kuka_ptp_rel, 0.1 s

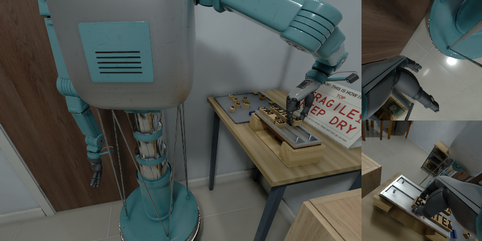R joints -63 42 51 88 85 -103 -144, -43 -559 912, -15 -5 -99, -26 97 -1, 12, tips 15 28 124, 15 65 125, 6 45 62. L joints -10 5 -9 24 -6 -32 28, -74 279 542, -82 -3 -57, -54 -29 79, 96, tips 15 12 123, 21 -106 124, 4 -106 125. Torso joints 417. Base. Camera -648 -204 1268, 85 8 -52, 8 -100 -3

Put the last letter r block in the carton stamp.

R: PTP_REL {A1 0.08, A2 -0.04, A3 -0.17, A4 -0.13, A5 -0.09, A6 0.12, A7 -0.12}
R: GRIP(0.0)
